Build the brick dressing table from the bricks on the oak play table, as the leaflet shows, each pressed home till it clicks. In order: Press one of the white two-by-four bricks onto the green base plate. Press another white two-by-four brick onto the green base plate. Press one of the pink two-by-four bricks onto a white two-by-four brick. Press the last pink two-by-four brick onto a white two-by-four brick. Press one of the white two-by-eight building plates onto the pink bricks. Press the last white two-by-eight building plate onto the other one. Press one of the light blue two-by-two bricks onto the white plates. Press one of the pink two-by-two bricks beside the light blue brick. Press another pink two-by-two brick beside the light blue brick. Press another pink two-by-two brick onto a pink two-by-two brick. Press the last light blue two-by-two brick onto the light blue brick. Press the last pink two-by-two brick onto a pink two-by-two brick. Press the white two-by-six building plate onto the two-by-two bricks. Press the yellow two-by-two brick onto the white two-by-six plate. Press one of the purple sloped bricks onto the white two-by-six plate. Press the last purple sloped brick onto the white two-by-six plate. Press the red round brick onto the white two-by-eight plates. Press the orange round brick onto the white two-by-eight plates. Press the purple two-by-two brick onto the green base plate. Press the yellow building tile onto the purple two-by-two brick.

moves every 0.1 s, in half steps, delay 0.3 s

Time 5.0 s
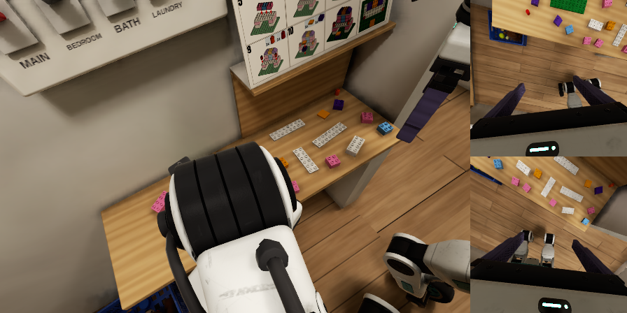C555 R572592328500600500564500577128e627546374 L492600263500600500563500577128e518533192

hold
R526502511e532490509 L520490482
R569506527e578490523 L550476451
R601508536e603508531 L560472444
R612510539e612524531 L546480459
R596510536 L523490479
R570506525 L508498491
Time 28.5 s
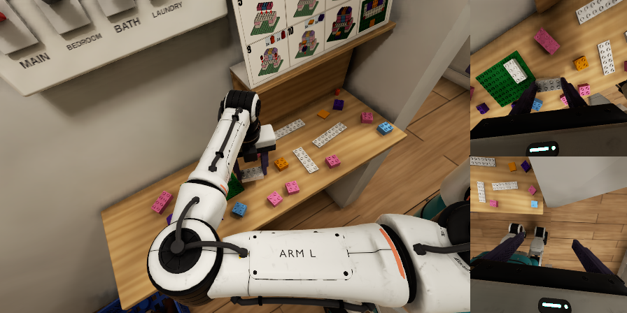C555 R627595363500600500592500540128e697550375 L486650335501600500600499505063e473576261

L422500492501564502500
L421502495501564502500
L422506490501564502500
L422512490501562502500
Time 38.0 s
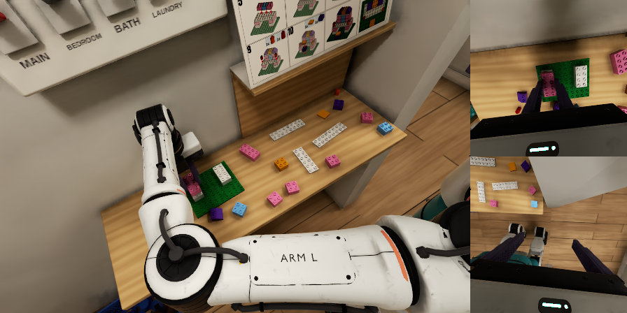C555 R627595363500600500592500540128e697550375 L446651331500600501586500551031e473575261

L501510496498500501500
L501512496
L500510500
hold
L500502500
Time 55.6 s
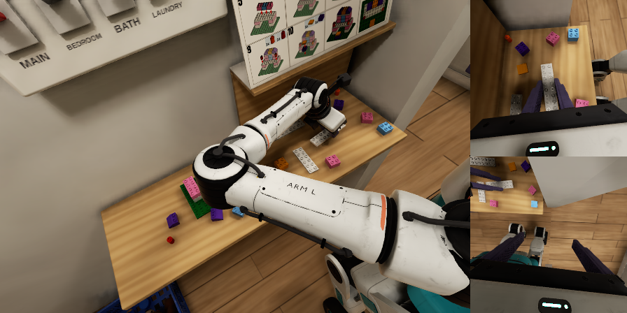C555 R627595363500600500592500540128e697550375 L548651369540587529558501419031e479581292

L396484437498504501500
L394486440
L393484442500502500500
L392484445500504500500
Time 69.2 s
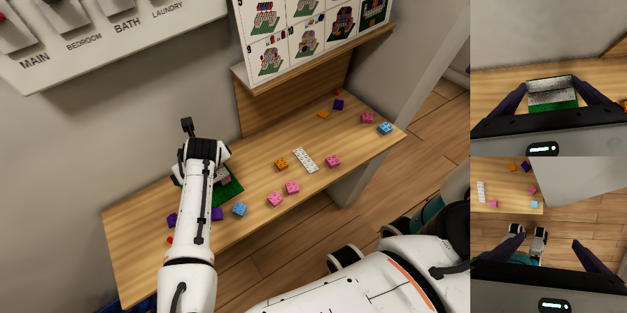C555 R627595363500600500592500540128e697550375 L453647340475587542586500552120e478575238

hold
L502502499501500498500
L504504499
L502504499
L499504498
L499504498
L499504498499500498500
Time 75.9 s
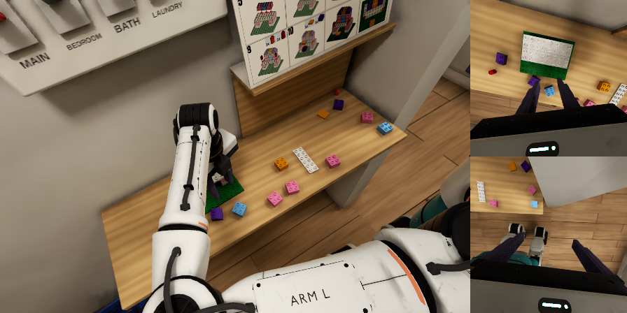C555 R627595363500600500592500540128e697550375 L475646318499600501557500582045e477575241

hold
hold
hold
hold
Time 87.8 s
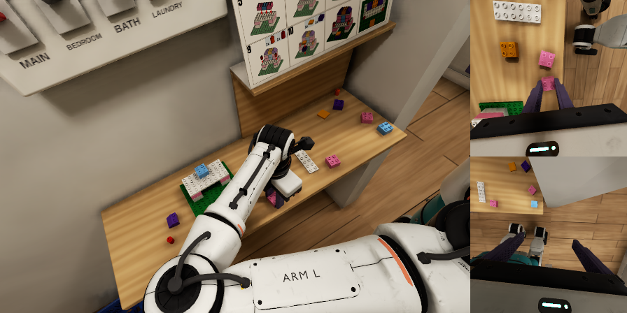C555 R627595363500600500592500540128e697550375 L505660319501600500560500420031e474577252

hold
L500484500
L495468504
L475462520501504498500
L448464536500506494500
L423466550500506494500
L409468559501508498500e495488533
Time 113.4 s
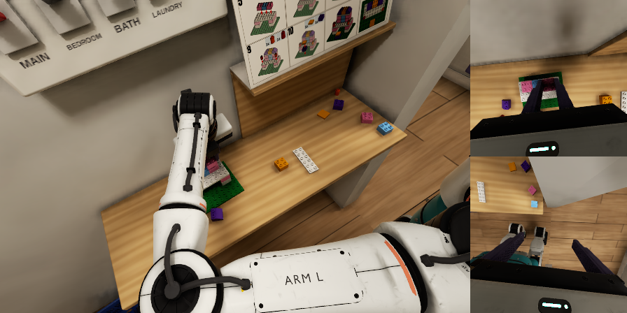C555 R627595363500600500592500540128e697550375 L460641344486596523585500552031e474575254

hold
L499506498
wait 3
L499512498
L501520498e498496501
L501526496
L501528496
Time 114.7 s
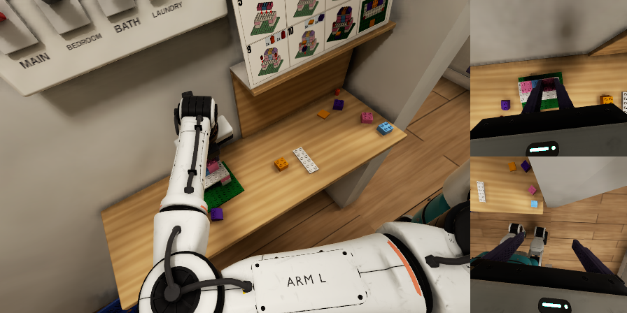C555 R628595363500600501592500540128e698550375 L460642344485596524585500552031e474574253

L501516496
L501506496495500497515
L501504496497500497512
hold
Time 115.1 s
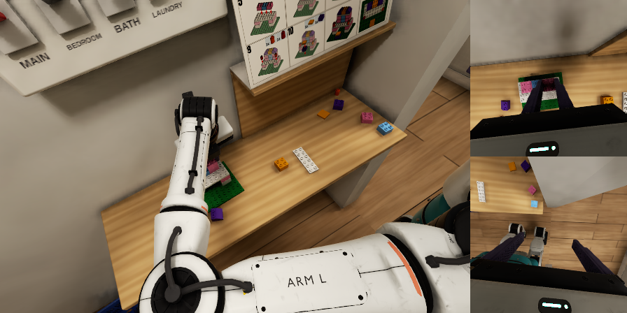C555 R627595363500600501592500540128e698550375 L460642344485596525585500552031e474574253

L501504498498500499500
hold
hold
hold
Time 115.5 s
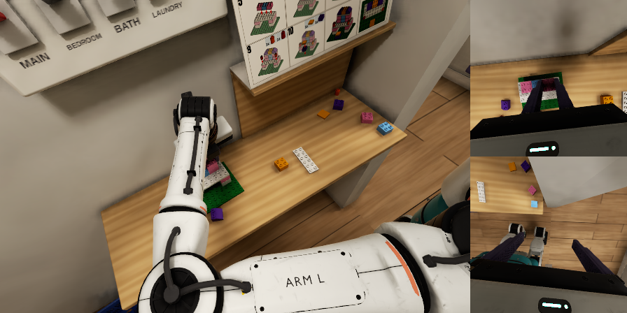C555 R627595363500600500592500540128e698550375 L460642343486596523585500552043e474574253

hold
L498490501
L498480501
L499478502
L506480500500502500503
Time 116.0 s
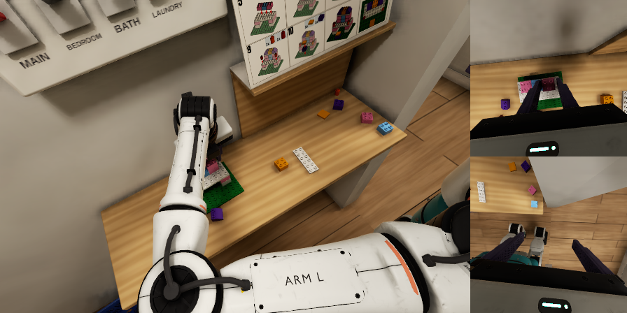C555 R627595363500600501592500540128e698550375 L460642343486596523585500552043e474574253

L539478497498510499500
L574478495495522497500
L599486497493530496500
L613496499492536494500
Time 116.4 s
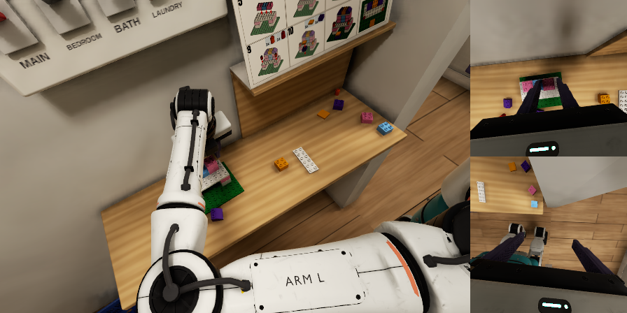C555 R627595363500600500592500540128e698550375 L462637343487596523586499551043e474573253

L617502500494538493500e500494521
L617502500496538495500e499492525
L616502505496540495500e498492536
L614506512496540493500
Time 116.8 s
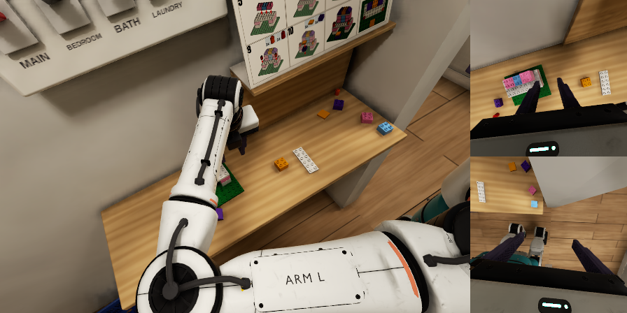C555 R627595363500600500592500540128e698550375 L484635343495598520596499529046e474572256

L613510516498540492500
L616514517500540494500
L616514519503540495500
L615512522505540494500
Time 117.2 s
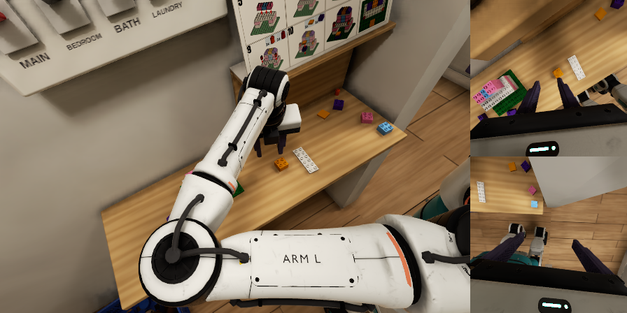C555 R627595363500600501592500540128e697550375 L510636345504598518600496499046e474571267

L615510528504540493500e522504585
L615508534505542494500e527498590
L610510534507542494500
L606512533507540494500
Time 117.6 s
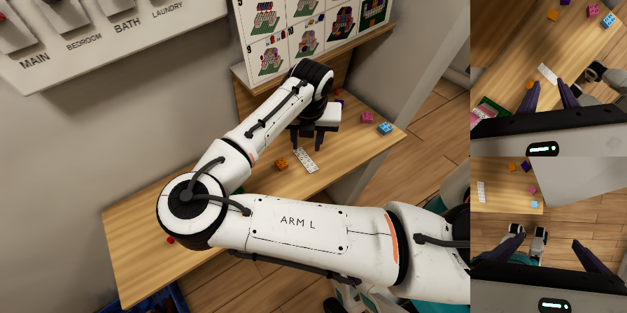C555 R627595363500600501592499540128e697550375 L535639349513598517595493468046e477572285

L605514535509538495500
L606516541511538495500
L608518547511538495500e559518576
L608520553513538494500e569516575
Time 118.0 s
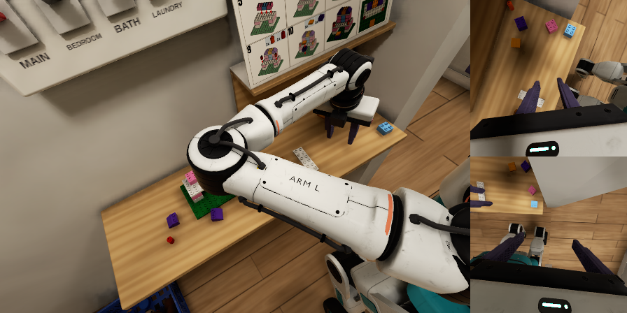C555 R627595363500600501592499540128e697550375 L560641357522596515580491440046e486575305

L603526557513538496500e568520565
L594530555513534496500
L570528544511524497500
L540528528508514498500
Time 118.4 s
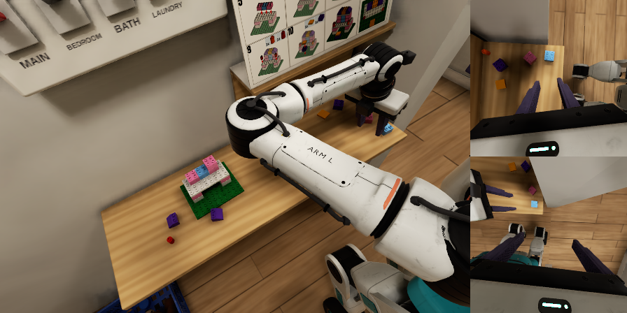C555 R627595363500600501592499540128e697550375 L584646367530594515558495419046e501579322

L515518514506506498500
hold
hold
hold
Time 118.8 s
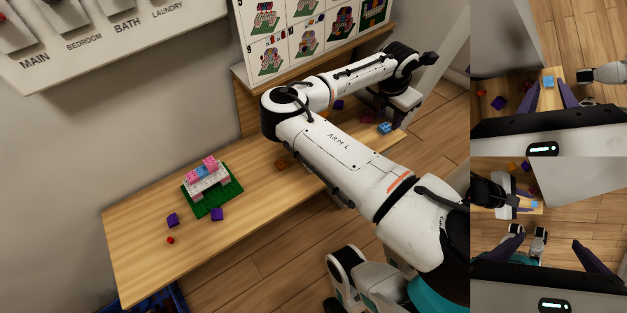C555 R627595363500600500592500540128e697550375 L597652376534593516543499410046e510583327

hold
L499514498
L501530498500502500500
L504536499
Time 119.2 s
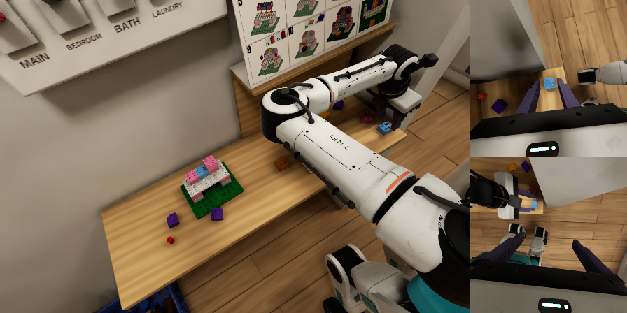C555 R627595363500600500592500540128e698550375 L597652376534592516544500410046e509583327

L505534503
L504524501
L502514501
hold
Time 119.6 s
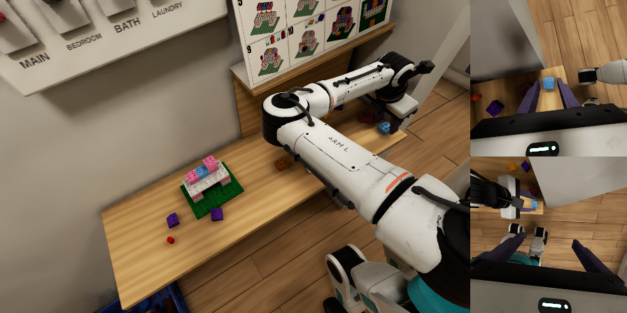C555 R627595363500600500592500540128e698550375 L598658375535592516543500410046e510587327

hold
L500500500500500500460
L500500500500500500460
L500500500500500500460
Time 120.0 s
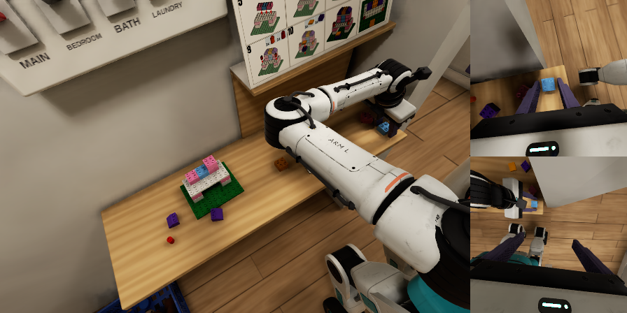C555 R627595363500600500592500540128e698550375 L598661376534593516543500410046e511588327

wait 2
L500500500500500500490
L500500500500500500490
L500500500500500500490
hold
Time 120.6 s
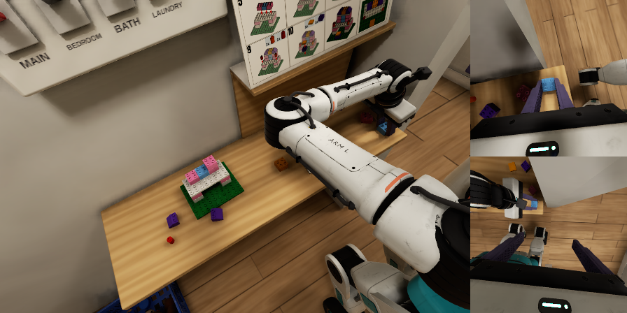C555 R627595363500600500592500540128e698550375 L598661376534593516543500410031e511588327

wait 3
L498486499
L491470492
L465466473502498499500e460472479
L434468455504496501500
L409472442506496500500
L397476437506496498500
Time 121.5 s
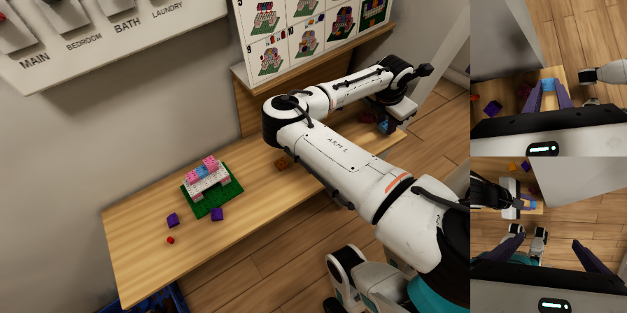C555 R627595363500600500592500540128e698550375 L595656373534592517543501410031e506585325

L394480440504498499500
L395480444504498499500
L395482450e438480383
L392484455502496501500e452480381
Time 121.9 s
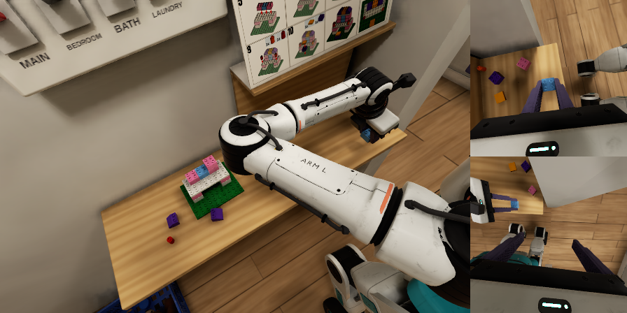C555 R627595363500600500592500540128e698550375 L573650360535591523546505411031e487582305

L387484459e463486376
L383486460500498500500e475486374
L381486465500498500500
L379486472
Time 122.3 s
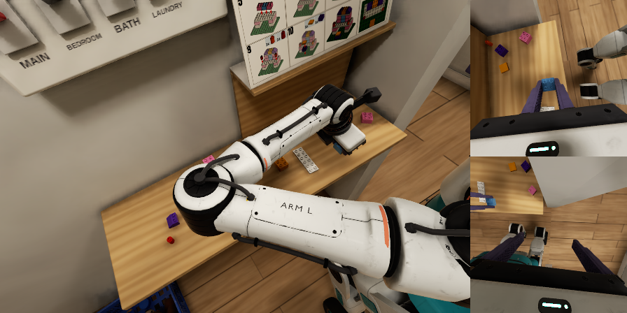C555 R627595363500600500592500540128e698550375 L549646349534590527548508413031e475578278

L377486474498498501500
L378484476498496501500
L377482481
L375482486496498501500
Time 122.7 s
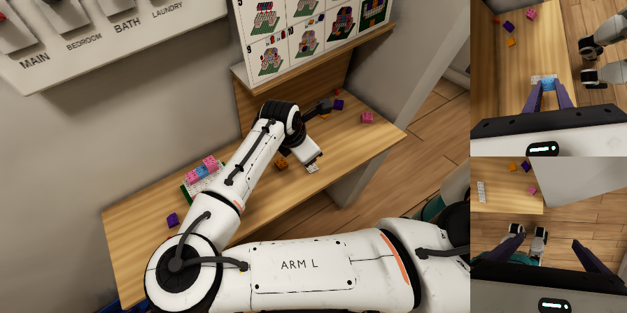C555 R627595363500600500592500540128e698550375 L523643342534590527550507414031e474576254

L375484487494498502500
L378482491494498502500
L379482493
L377484495494498502500
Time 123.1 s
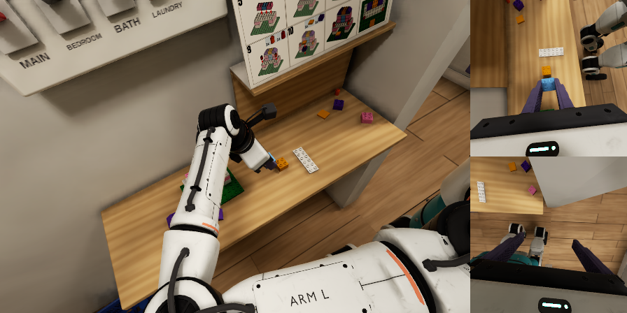C555 R627595363500600500592500540128e698550375 L492638338534591525551505414031e475575246

Re500500500 L376490498492498502500e494492548
L380496503493500504500e493490561
L406504507495500504500
L440510510495500504500
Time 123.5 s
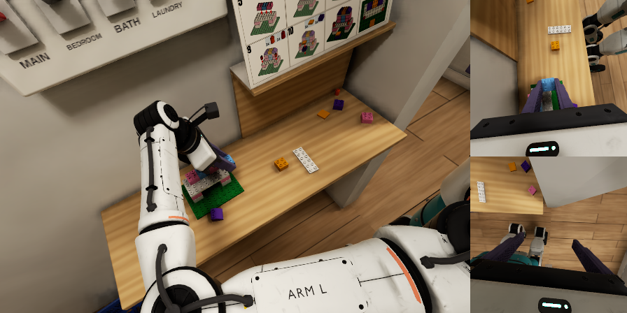C555 R627595363500600501592500540128e698550375 L468635337534591522552501415031e474575253

L469508507
hold
hold
hold
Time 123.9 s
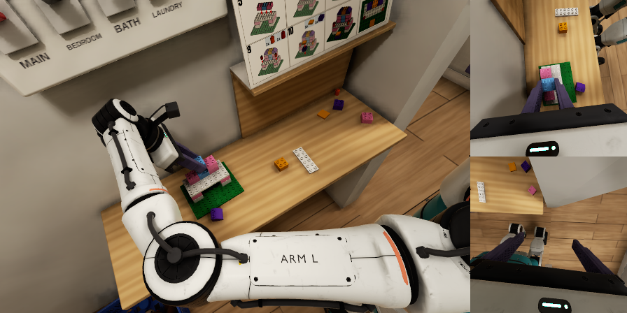C555 R627595363500600501592500540128e697550375 L453636338533592520552499414031e473574263

hold
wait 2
L501512502
L501524504
L501526504501500498500
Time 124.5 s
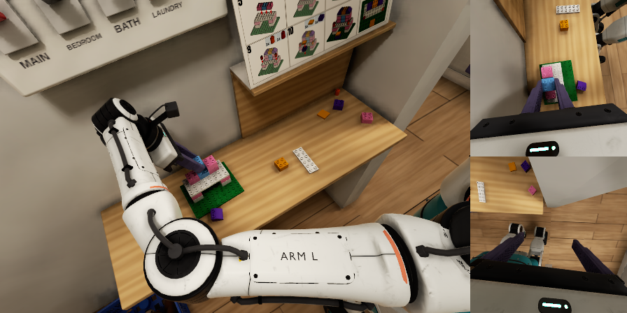C555 R627595363500600500592500540128e697550375 L453636338533593520552500414031e473574263

L502520501
L502512501
L503508503
L502506501
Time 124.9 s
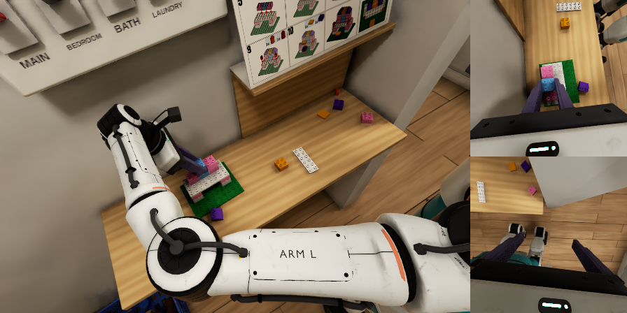C555 R627595363500600500592500540128e697550375 L454641339534592520552500414031e473576264

hold
L500502500
hold
hold
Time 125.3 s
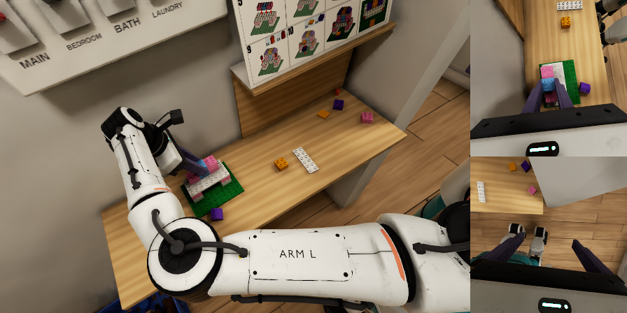C555 R627595363500600500592500540128e697550375 L454642339534592520552500414031e473576263

hold
hold
L499504498
L501504496499500502500
L499504496
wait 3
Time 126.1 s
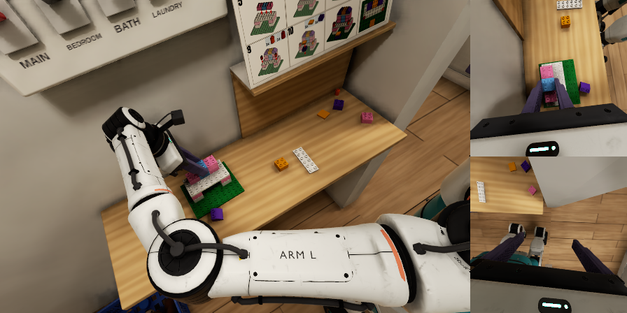C555 R627595363500600500592500540128e697550375 L454642339533592520552500414031e473576263

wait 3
L502504499
L502504501499500498500
hold
L502504499
L502510499
L502516499
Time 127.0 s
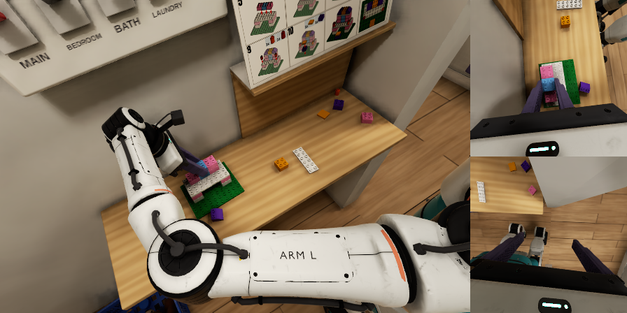C555 R627595363500600501592500540128e697550375 L454642339533592520552499415031e473576263

L501524498
L499530498
L499528498
hold
hold
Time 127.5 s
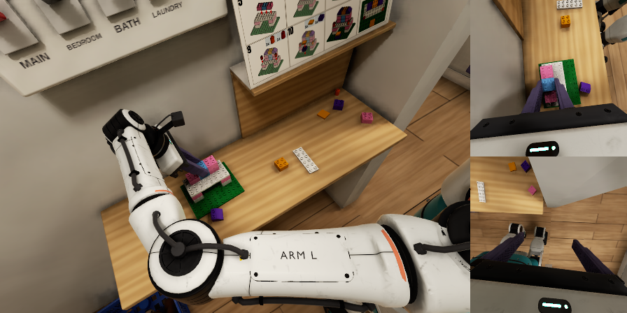C555 R627595363500600501592500540128e697550375 L454643339533592520552500415031e474577263

L501516498
L502506499498500501514
L502502499498502501512
hold
L502502499
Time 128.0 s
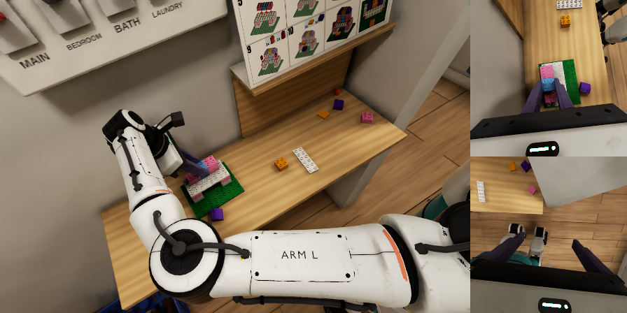C555 R627595363500600500592500540128e698550375 L454643339533592520552500415031e473577263

hold
hold
hold
hold
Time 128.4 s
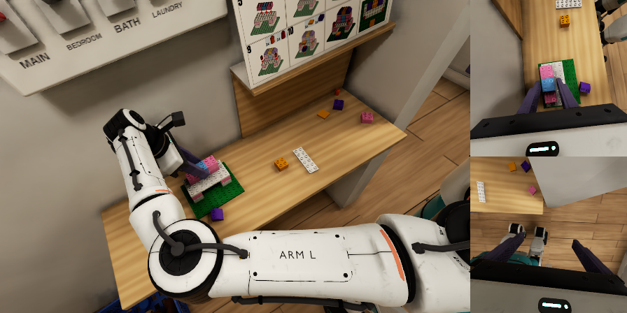C555 R627595363500600500592500540128e697550375 L455643339533592519551499414043e473577263

L500488500
L500476500
L500470500
L504468501502498499503
L535464504506488498500
L568464511511480497500
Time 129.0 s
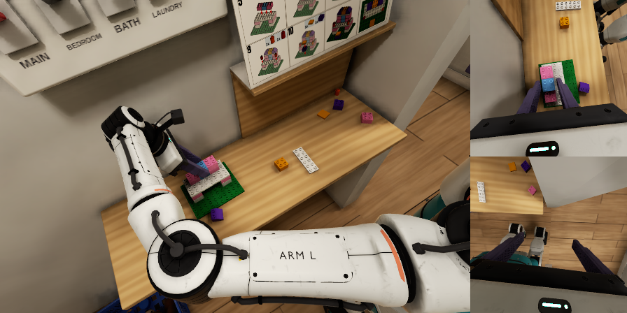C555 R627595363500600500592500540128e697550375 L455640339533592519551499414043e473576263

L594472515515476495500
L609484522517474493500
L614496526514474492500
L613504529512476492500
